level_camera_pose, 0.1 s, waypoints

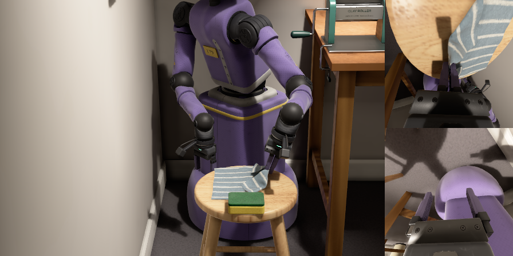R 15 971 1904, 0 100 1, -66 0 75, 68. L 197 814 1590, -33 94 0, -93 -32 17, 2. Camera 1302, -1 39 92, 100 3 0
R504743726500600501434500575068 L549703648467594500407468517002

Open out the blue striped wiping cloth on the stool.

R504743726500600500434500575068 L551707647465594500408465517004
